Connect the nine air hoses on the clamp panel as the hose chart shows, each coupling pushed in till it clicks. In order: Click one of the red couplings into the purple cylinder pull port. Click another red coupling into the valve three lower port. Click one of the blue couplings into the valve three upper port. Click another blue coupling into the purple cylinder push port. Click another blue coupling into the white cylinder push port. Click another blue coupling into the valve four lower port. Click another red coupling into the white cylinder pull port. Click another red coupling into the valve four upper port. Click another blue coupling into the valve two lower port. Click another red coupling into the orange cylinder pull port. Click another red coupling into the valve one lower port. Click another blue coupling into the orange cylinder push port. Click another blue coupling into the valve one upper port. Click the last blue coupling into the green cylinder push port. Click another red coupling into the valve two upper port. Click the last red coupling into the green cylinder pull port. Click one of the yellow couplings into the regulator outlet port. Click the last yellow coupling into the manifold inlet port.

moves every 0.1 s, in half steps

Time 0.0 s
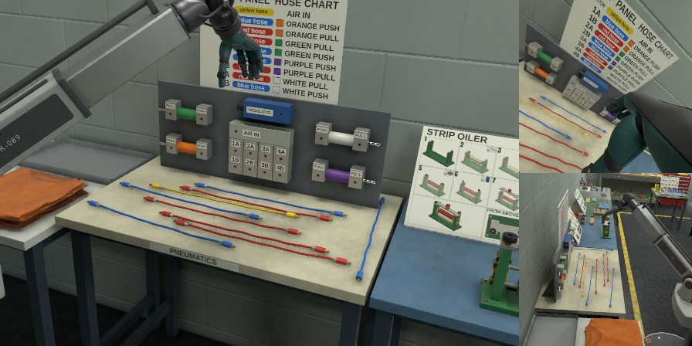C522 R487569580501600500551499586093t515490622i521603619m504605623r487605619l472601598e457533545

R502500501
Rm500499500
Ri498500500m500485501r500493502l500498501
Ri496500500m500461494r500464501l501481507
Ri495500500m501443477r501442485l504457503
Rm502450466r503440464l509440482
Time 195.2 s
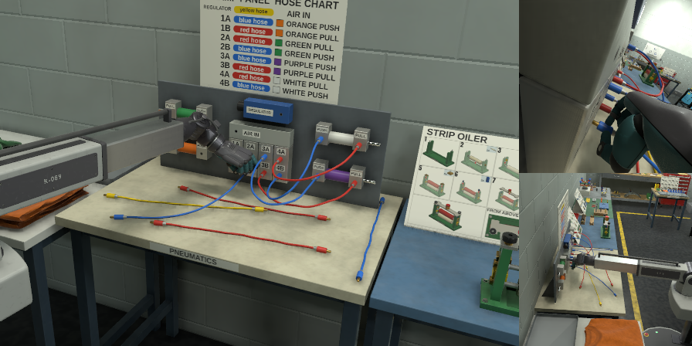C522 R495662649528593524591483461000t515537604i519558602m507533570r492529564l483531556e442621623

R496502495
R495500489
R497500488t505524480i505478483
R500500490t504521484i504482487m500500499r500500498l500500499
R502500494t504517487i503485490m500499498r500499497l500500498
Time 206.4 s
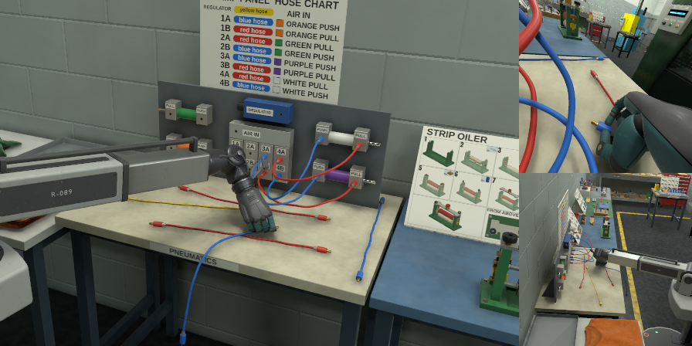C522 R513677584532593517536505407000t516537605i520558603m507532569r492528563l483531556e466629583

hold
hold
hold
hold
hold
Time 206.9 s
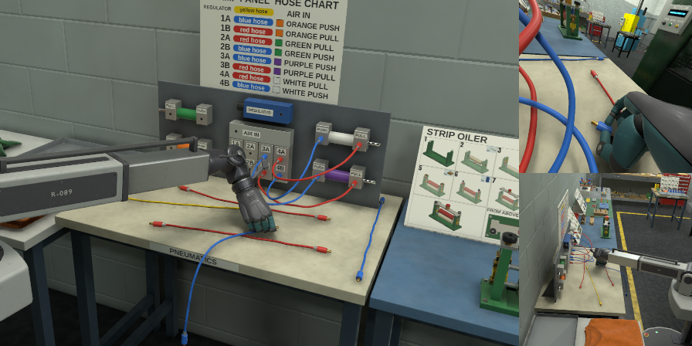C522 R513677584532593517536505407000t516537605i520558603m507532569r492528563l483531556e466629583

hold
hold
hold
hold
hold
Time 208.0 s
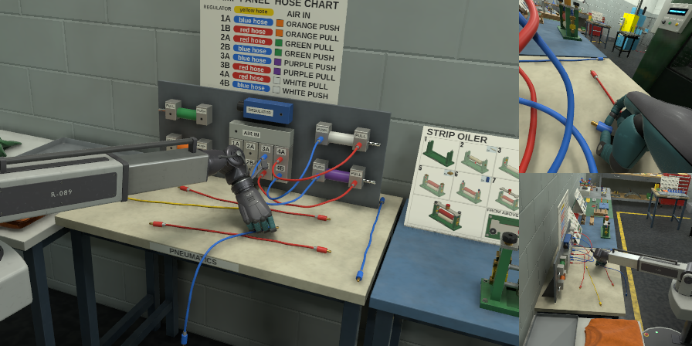C522 R513678584533592518535506407000t516537604i520558603m507532569r492528563l483531556e465629583

R500514500502500494500t499507494i501492496
R500514500t499506495
Rt499505496i501493497l501500501
Rt500504497i500494498
hold
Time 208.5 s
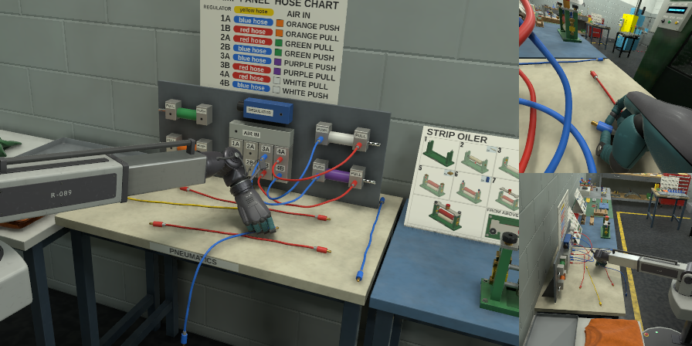C522 R513678584536591519535505407000t516536603i519559602m507532569r492528563l483531556e464630582

R499512502t500503498
Ri501495499
Rt499506496i501492497m500500502r500501500l501500502
Rt503516491i503485492m500500504r500501502l501500504
Rt504524483i505478483r500501501
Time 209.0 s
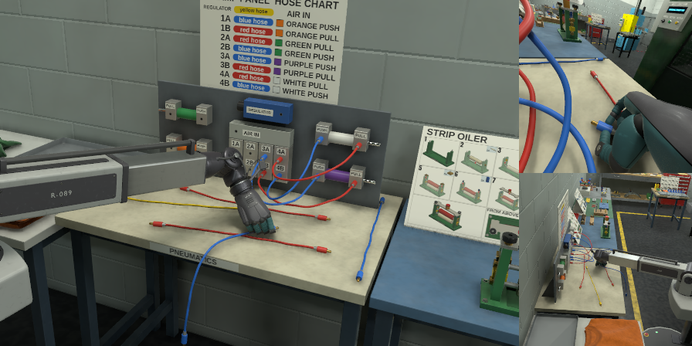C522 R513678584536591519535505407000t517536603i519559602m507532570r492529564l483530556e464630582

Rt505526480i506476481m500500501r500500499l501500501
Rm500500498
Rt505527479i505478483
Rr499500498l500501500
hold
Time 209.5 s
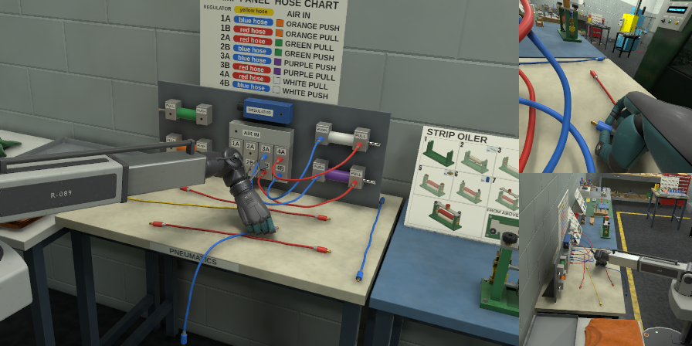C522 R513678584536591519536506407000t517536604i520558601m507532571r492529565l483531557e464630582

hold
hold
hold
R498498496
R497482490
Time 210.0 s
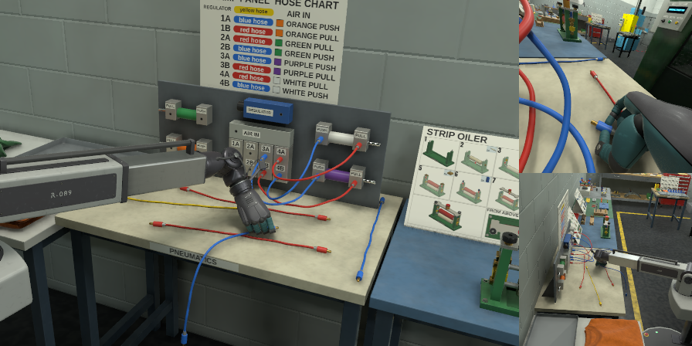C522 R513678584536591519535506407000t517537604i520558602m507532571r492529564l482531557e463630582

R495462486
R491446486t504523481i504480484m500500498r500500498l501500499
R488432486500498500500t504520485i504483488m500499497r500499497l501500498
R488418489501496498500t503515489i503486492l501500498
R487410493501496498500t503514490i502487493m500500499
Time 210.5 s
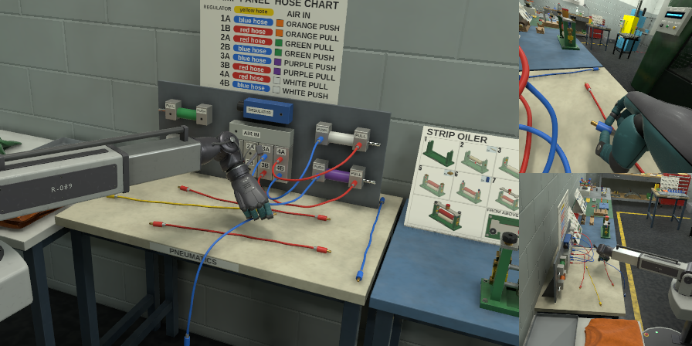C522 R511663580536591520537506407000t516536605i519558602m507532568r492528562l483531555e460617578

R485406497498496499500t503517487i503485490m500501501l501500501
R484406501498494499500t504520485i504482487r500501500
R482406504501494498500t504522483i504480484l501500502
R483404507501494498500t505524480i505478481
R480404510501492498500t506526477i506477479
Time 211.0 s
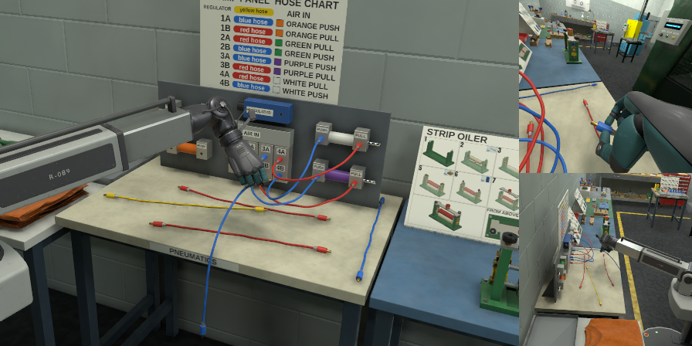C522 R506641580536590522541506409000t516537605i519558603m507532569r492529563l483531556e455596576

R478406514501490498500
R475410517501490498500i506477480
R473408520500490497500t505526478
R470410520500488497500
R468412524501486498500
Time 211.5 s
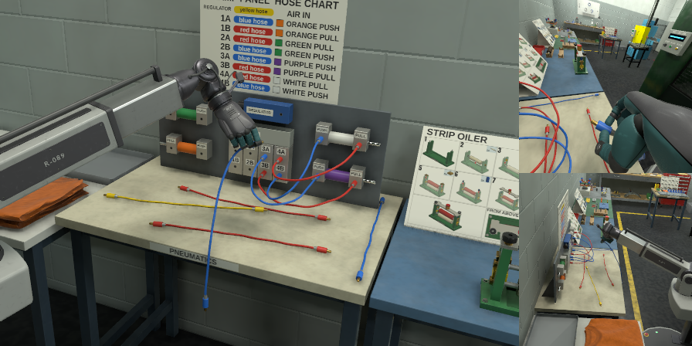C522 R499613584536590526550505414000t518537605i519558602m507532569r492529563l483531556e447576576

R466414527501486498500
R464416529501486498500
R460418531501486498500
R455420534501484498500
R453422538501484498500
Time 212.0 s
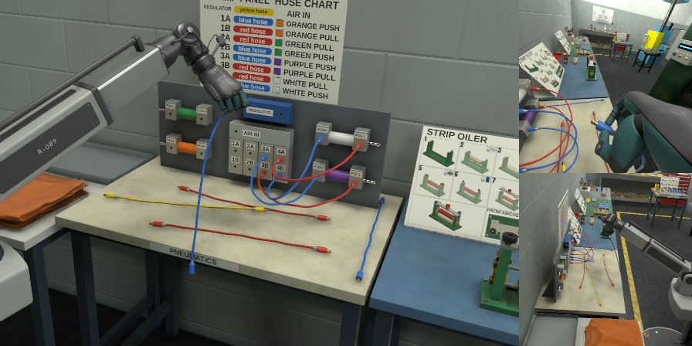C522 R488591592533589532561505421000t518537605i519558602m507532569r492529563l483531556e437558579

R451428541501484498500
R447430543503484500500
R444436546503482500500
R440442548501482498500
R436448555501482498500
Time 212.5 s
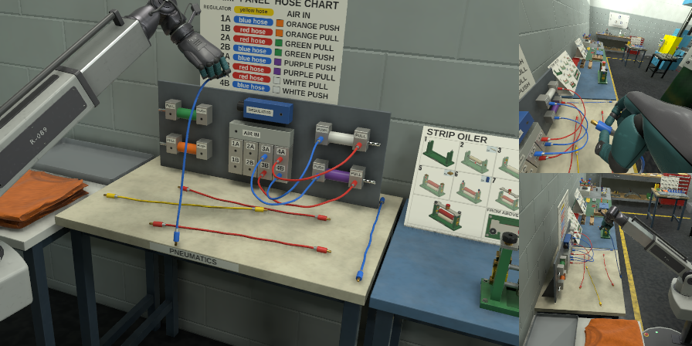C522 R474574603529588538572505431000t518537605i519558602m507532569r492529563l483531556e424543584

R432454557503484500500t504525479i506478481
R429462560503484500500
R429470560503484500500t504526478i506477480
R428478562503486500500
R427482560502488501500
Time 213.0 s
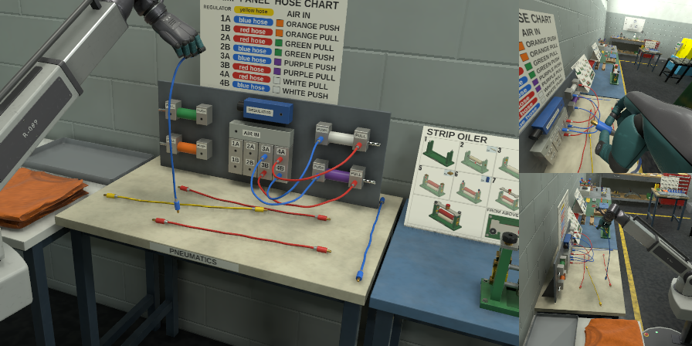C522 R456564617525587542581505441000t517537605i519558602m507532569r492529563l483531556e408535592

R422486560500488500500
R423490558500488500500
R424494554502490501500t504525480i506478481
R430496548502494501500t504525479
R441498537502496501500t504526478i506477479
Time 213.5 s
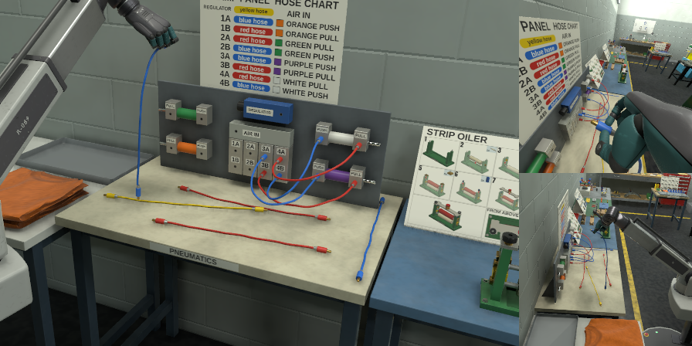C522 R434561633522586545586505449000t517537605i519558602m507532569r492529563l483531556e392533602

R449498530t504525480i506478481
R460498521t503521484i504481485
R474496516500498500500t503517488i504484489m500500499r500500498l501500499
R487498508t502512491i503487492
Ri502488492r500500499l501500500
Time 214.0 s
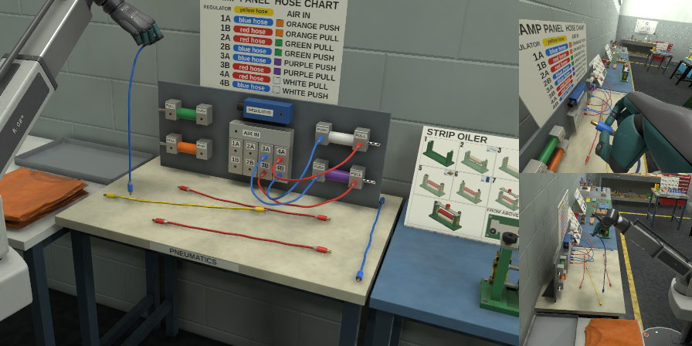C522 R424561638521586546587505450000t517536605i519558603m507532569r492529562l483531555e383532606

R503500500m500500501l500500501
hold
hold
hold
hold
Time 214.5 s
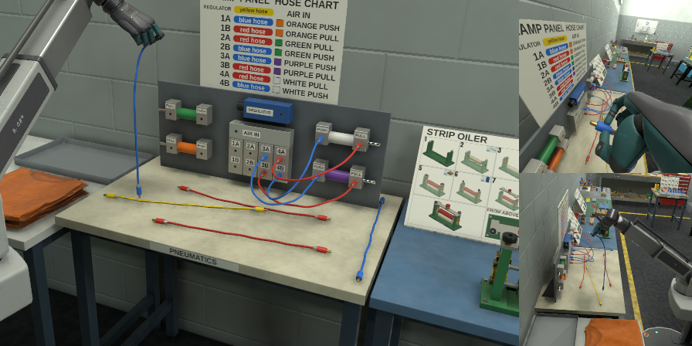C522 R424561638521586546587505450000t517536605i521558603m507532570r493529563l483531555e383532606

R504500501
hold
hold
hold
hold
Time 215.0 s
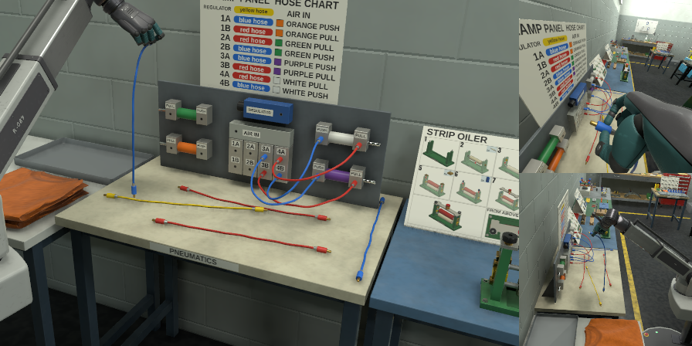C522 R424561638521586546587505450000t517536605i521558603m507532570r493529563l483531555e383532606

hold
hold
hold
hold
hold
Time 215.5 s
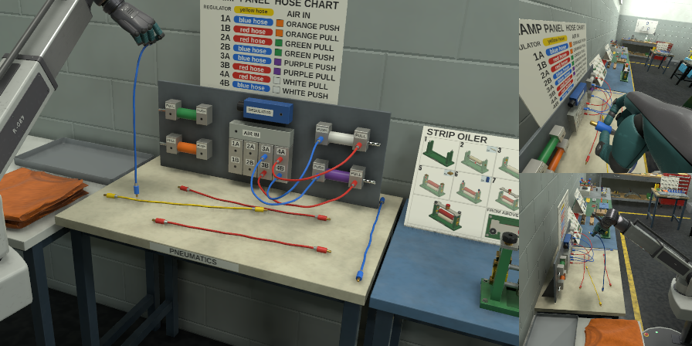C522 R424561638521586546587505450000t517536605i521558603m507532570r493529563l483531555e383532606

hold
Rt503512492r499500500l501500502
hold
hold
hold
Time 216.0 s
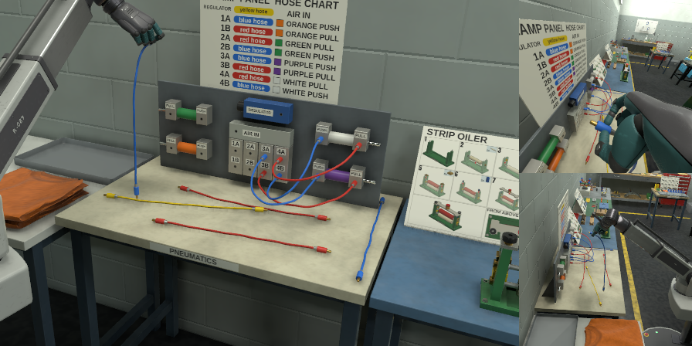C522 R424561638521586546587505450000t517536605i521558602m507532570r492529564l483531556e383532606

hold
hold
hold
hold
hold
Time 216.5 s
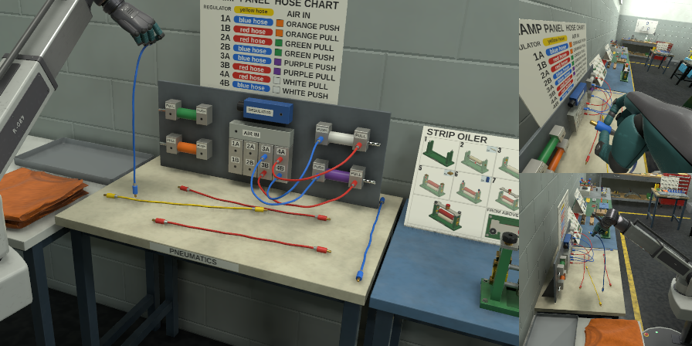C522 R424561638521586546587505450000t517536605i521558602m507532570r492529564l483531556e383532606

hold
hold
hold
hold
R515520496
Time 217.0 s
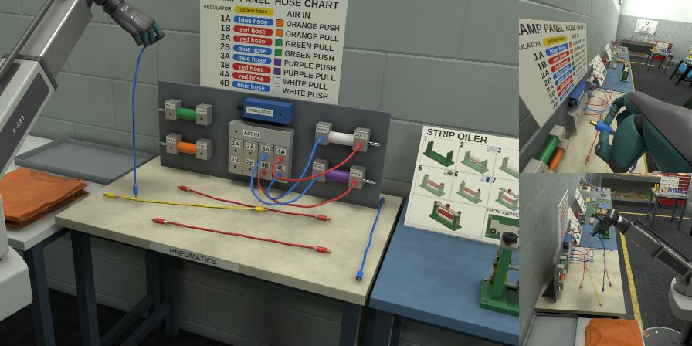C522 R424561638521586546587505450000t517536605i521558602m507532570r492529564l483531556e383532606

R531540491497502500500
R555558486496508499500
R572568478496512499500
R586568471493516500500t503514491i501486491
R590564464493520500500t504517489i502484488
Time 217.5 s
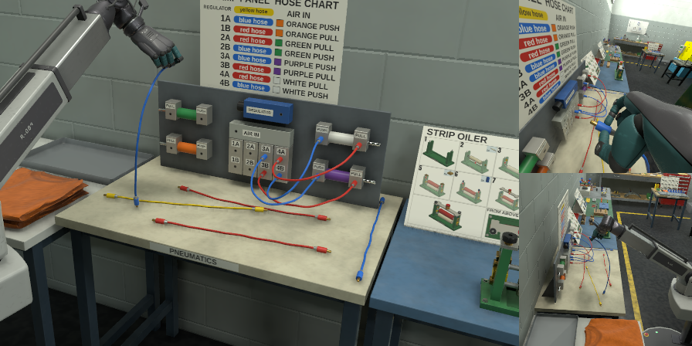C522 R438575634525588541583503444000t518536605i521558602m507532570r492529564l483531556e395545605

R595560460493524500500t504520486i503482486
R593556456493526500500t504523484i505481485
R594554452494530501500t503525481i505479482
R590550447496530502500t504527479i506478480
R587548445498532503500
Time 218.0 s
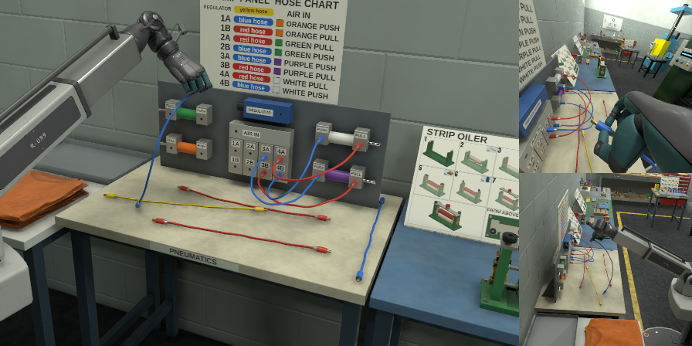C522 R465591620533590529565501424000t519536605i519557602m507532570r492529564l483531556e415557604

R584548442498532503500
R583550439500532503500
R579554439500532503500
R575558438503534502500
R568562441503534502500
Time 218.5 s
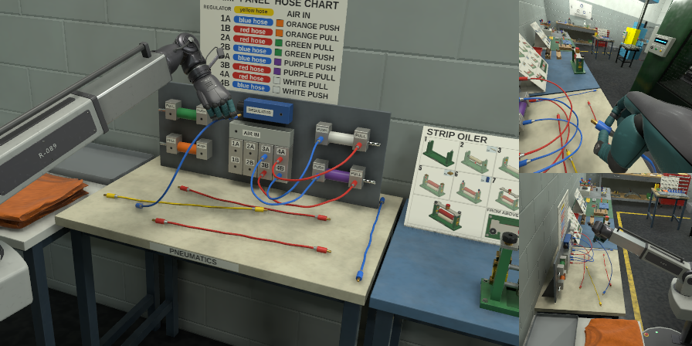C522 R485606604538590520540504408000t519536605i519557602m507532570r492529564l483531556e437568599

R564570443503534502500
R559576446502532501500
R551586450502532501500
R543592457502530501500
R537600463502528501500
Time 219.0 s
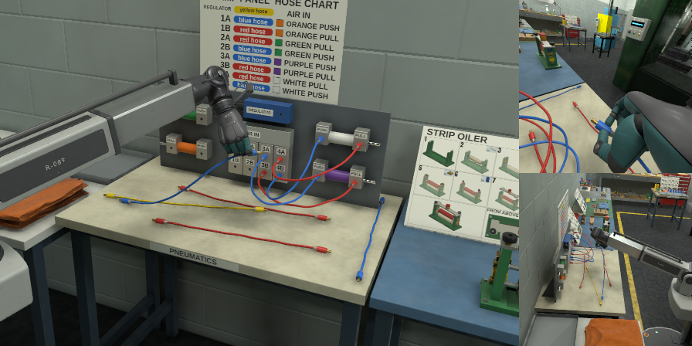C522 R499628591541591511512506401000t519536605i519557602m507532570r492529564l483531556e454585594

R531604468500524500500
R524606473499522502500
R521610478499520502500
R517610483499518502500
R515610486499516502500
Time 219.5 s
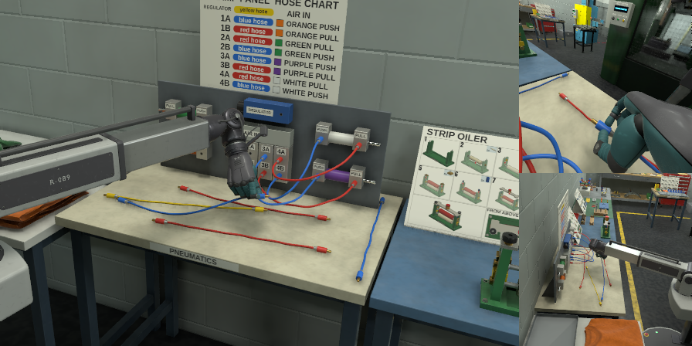C522 R505653585542591503495506400000t519536605i519557602m507532570r492529564l483531556e464609593

R513608492499514502500
R514602495499512502500t502527479i506477479
R511580498
R509556501502504501500
R506528502
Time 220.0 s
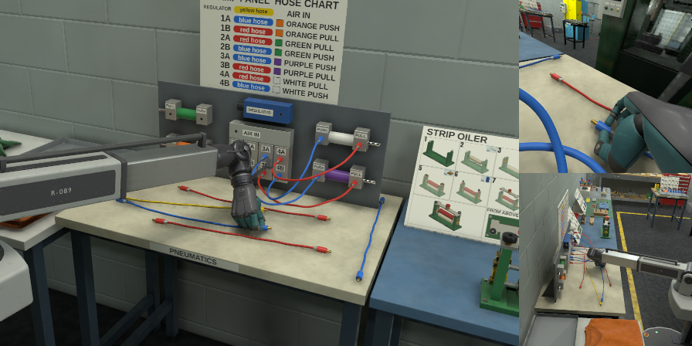C522 R508678583541591499486505401000t519536605i519557602m507532570r492529564l483531556e470629594

Rt502523482i505480482m500500499l501500500
Rt501519486i504482486r500500498l501500499
hold
R502500501t502522484i505480484r500500499l501500500
Rl501500501
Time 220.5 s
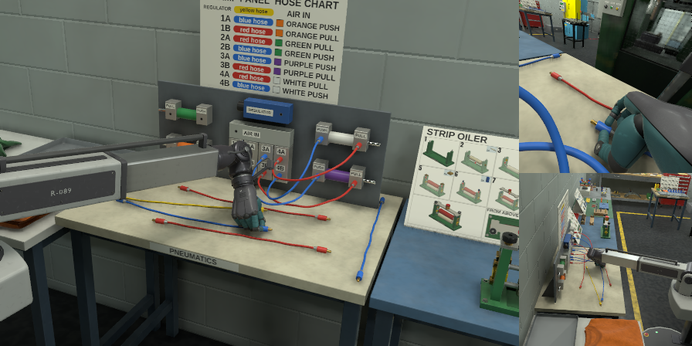C522 R508678583541591499486506401000t518536605i519557602m507532569r492529563l483531555e470630594

hold
Rm500500501
Rt501519487i504483486l500500501
Rt500509495i501492495m500501500
Rt500499500i500501500m500500499l500500499
R500502500l501500500
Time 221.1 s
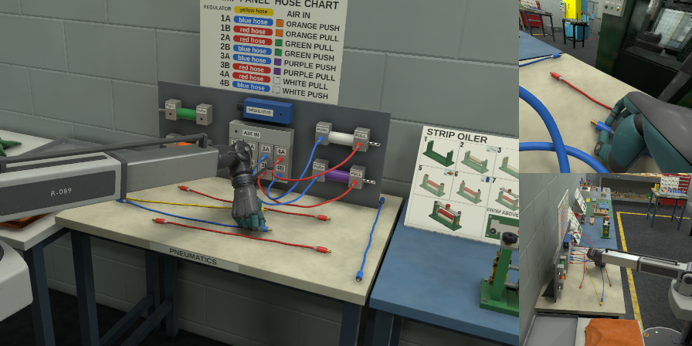C522 R508677583541591499486506401000t518535605i519558603m507532569r492529563l482531556e470630594

hold
Rt500499499i500501500
Rt500497500i500501500
Rt499494501i499505501m500500504r500500503l500500502
Rt499494500i499506502m499501510r500501507l500500509
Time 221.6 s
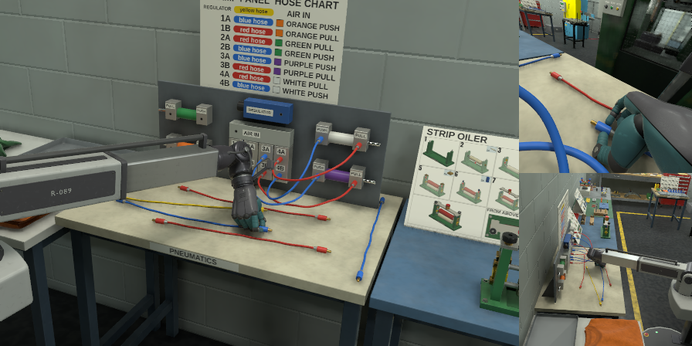C522 R508678583541591499486506401000t518531605i519562603m507532570r492529564l483530556e470630594

Rt499498499m499503513r499501505l500500507
Ri500501501m499503511r499502509l500501509
hold
Ri500499500r500501506l500501505
Rt500501500m500501503r500501503l500502504
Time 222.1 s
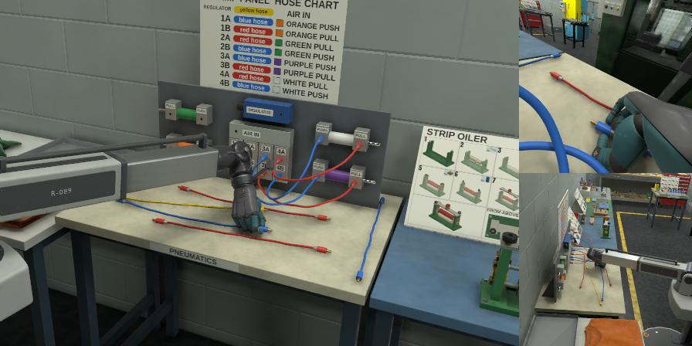C522 R508678583541591499486506401006t517529604i518565605m506535584r492531576l482531568e470630594

R500498500r500501502l500501502
R500480500m500501502l500501502
R500458500
R500448500500504500500
R503454500498510499500l500500501
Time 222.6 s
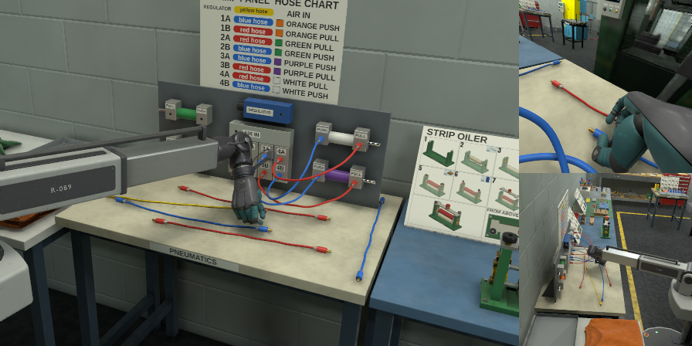C522 R508671583541591499485506401006t517530604i518565605m506536586r492532578l482532570e470624594

R503488500
R502526501500504500500
R500534503
hold
hold
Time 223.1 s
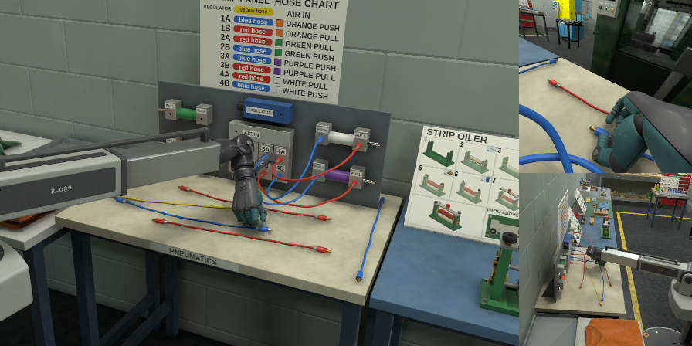C522 R508673583541591497481505402006t517530604i518565605m506536586r492532578l482532570e472626595

R500500500
hold
hold
R500500500
hold
R499500502
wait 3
R500512500500502500500
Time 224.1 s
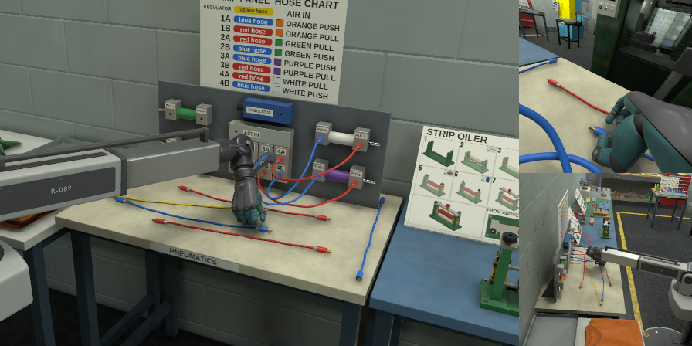C522 R508673584541591497481506402006t517530604i518565605m506536586r492532578l482532570e471626595

R501524498500504500500
R501530498500504500500
R500526500502504501500
R500518500
R500510500
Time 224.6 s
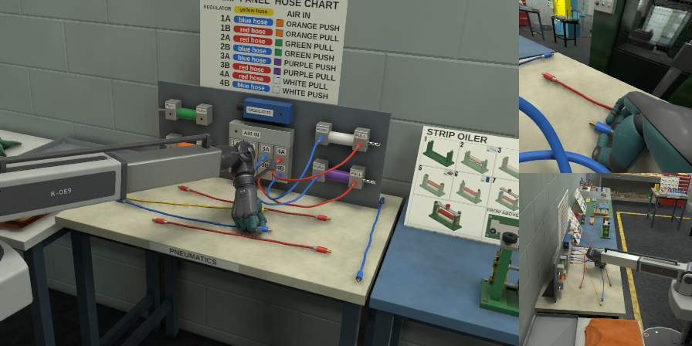C522 R508678583541591496478506403005t517530604i519564603m506536586r492532578l482532570e472630595

hold
Ri499502502
hold
Ri499503503
Rt500502499i499501502
Rt500505500i500497501
Rt500505500
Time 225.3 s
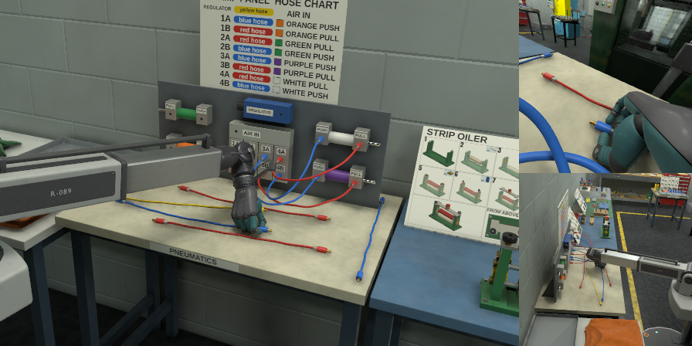C522 R508678583540591496478506403001t518533604i519562603m506536586r492532578l482532570e472631595

Rt500504500i500497501
Rt500503498i500497499
Rt501514492i502486492m500499497r500499496l501500498
Rt503524484i505478484m500498496l502499496
Rt503527481i503476480m500498496r500499496
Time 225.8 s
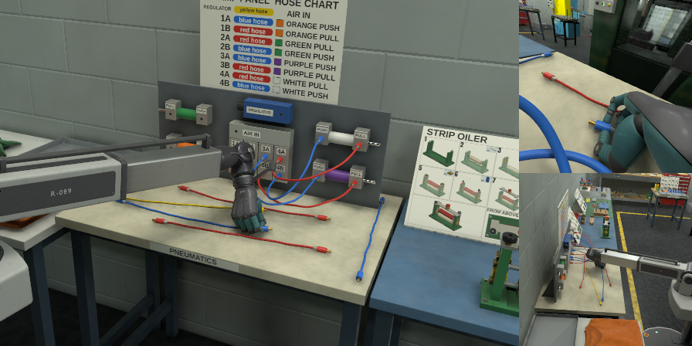C522 R508679583541591497478506403000t518535603i522558602m506535583r492531575l482531567e472631595

Rt504527480i501477481m500498496r500499496l502499496
Rm501498496r500499496l502499496
Rt504527479m501499496r500499496l501499496
Rm500499496r500499496l501499496
Rm500499496r500499496
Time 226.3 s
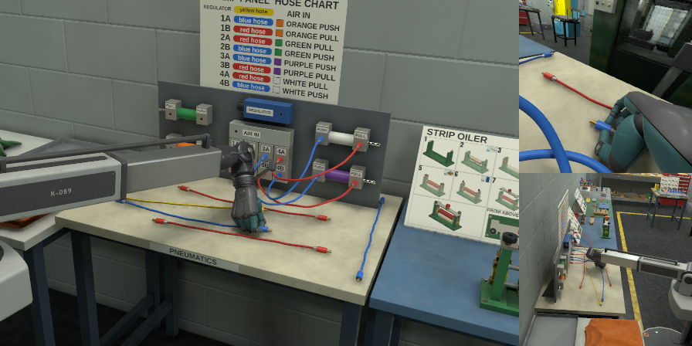C522 R508678583541591497478506403000t518536604i520558602m507532577r492529570l484530561e472630595

R500502500m500499496r500499496l501500498
R501482498497496500500m500499496r500499496l500501498
R501456498494490501500
R501428496490478500500t504525479i505478482m500500497r500500496l500501499
R500412493486464499500t504522483i504481487m500500497r500500496l500501498
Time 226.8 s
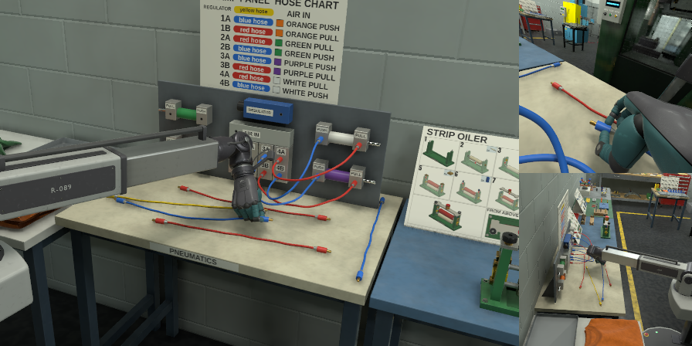C522 R508668582541591497489501401000t517536605i519558602m507531572r492528565l483531558e470624595

R496408495482456497500t503518486i503485490m500500496r500500496l500500497
R492410504482452497500t503518487i503485491l500500498
R485412517484450495500t503520484i504483488m500501499l501500500
R479412529486450495500t504523482i505480485
R470410545490452493500t504525479i505478482l501500502
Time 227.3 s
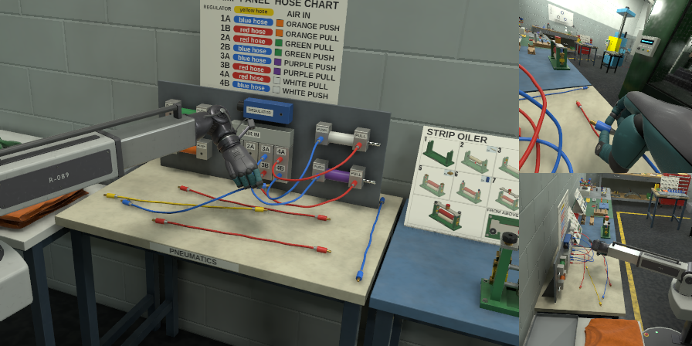C522 R504644586543590503532487406000t517536605i519558603m507532569r493528563l483531555e456608591

R464412560494456495500t505527477i506477480r499501500
R458416575497460498500
R456424584501464498500
R452436596503464500500t505527476m500500501
R452452604502462501500
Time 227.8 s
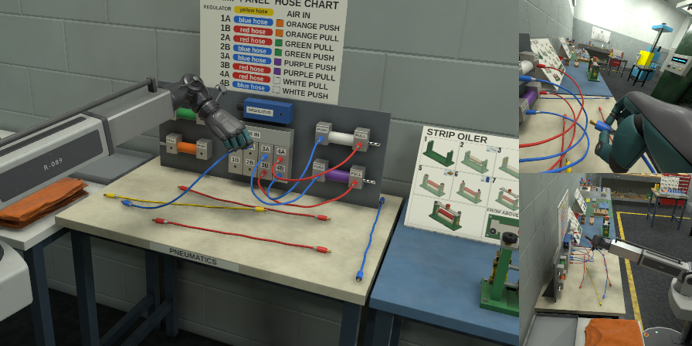C522 R492624608542589516561485422000t517536605i519558602m507532569r492529564l483531556e439591597

R459486608499460502500
R471522605496460502500
R487564592494462501500
R502592573494464498500
R513610557492468497500
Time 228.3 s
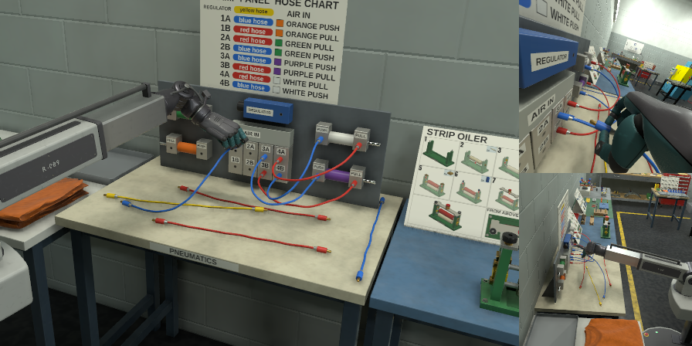C522 R487634630535590524582482445000t518536605i519558602m507532570r492529564l483531556e432598609

R522614548492472497500
R527610544494478495500
R530600544496482495500
R528576543498486496500
R525548538498492499500
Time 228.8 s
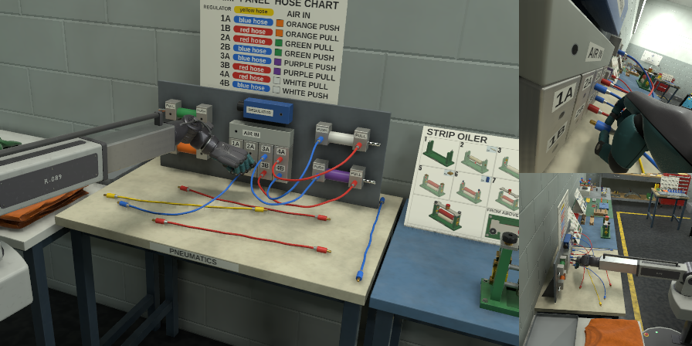C522 R494660644534591525590476464000t518536605i519558602m507532570r492529564l483531556e437621615

R515524521
Rt504526478i505479483
Rt503522482i504482487m500500499r500500498l500500499
Rt502518486i503485491m500499498r500499497l500500498
R502500501t502514489i502489494
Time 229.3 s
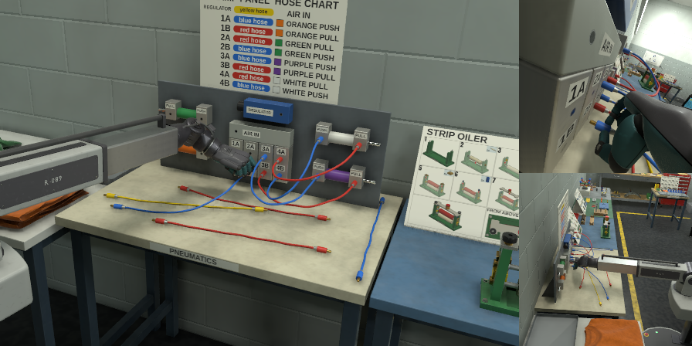C522 R495662645534591525590476464000t517536605i519559603m507532569r492528562l482531555e439624618

R501500506r500500499l501500500
R501500508t502513490m500501501l501500502
R500500507
hold
R502500501
hold
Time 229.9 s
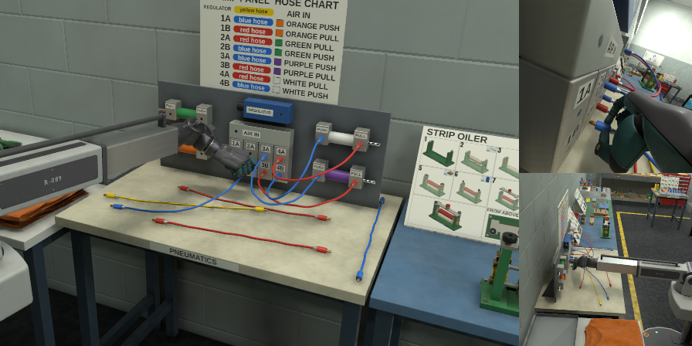C522 R495662647534591525590476464000t517536604i520559604m507532569r492528563l483531555e439624619

hold
R500500500
hold
R502500501
R505500504
hold
R503498502
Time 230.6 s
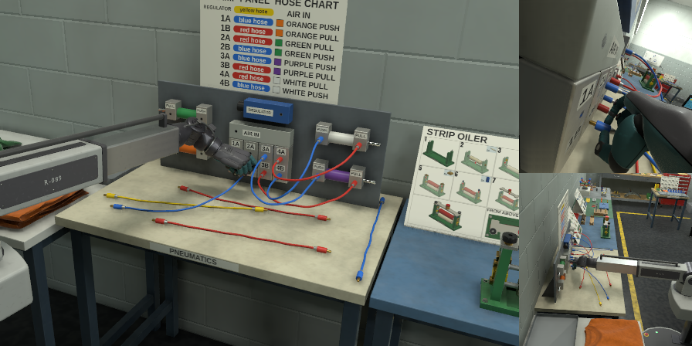C522 R495662647534591525590476464000t517536604i520559604m507532569r492528563l483531555e439624620

hold
hold
hold
R503500500
R504500501
R503500502
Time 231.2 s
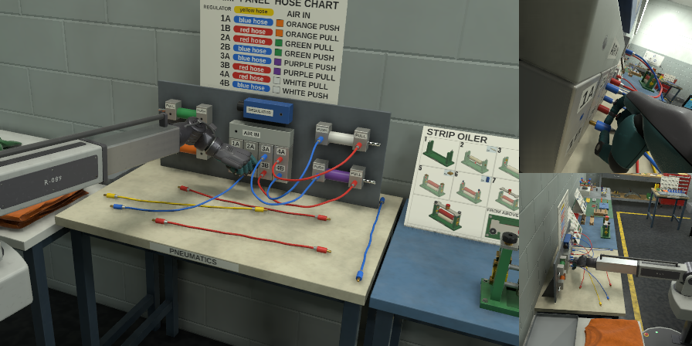C522 R496662648534591525590476464000t517536604i520559604m507532569r492528563l483531555e439624620

R501500506t502513492i501487492r499500500l501500502
R501500506
R501500506
Rt503515491i502486491
Rt503517488i502484488
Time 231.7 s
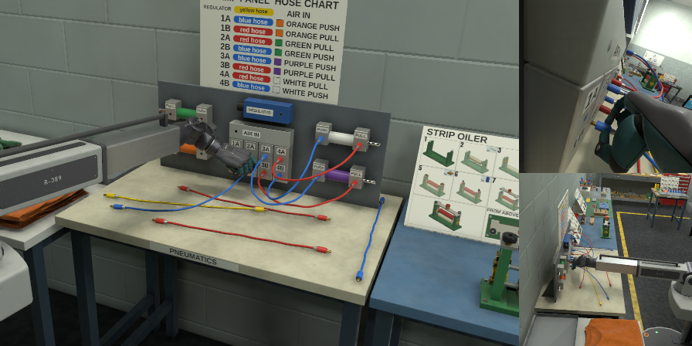C522 R495662649534591525590476464000t517536604i519559603m507532569r492528564l483531556e439624621

Rt504520486i504482486
Rt503517488i503484489l501500500
Rt504520486i504482487
R502500504t504524482i505479483l501500501
R503502507t504526480i505478481
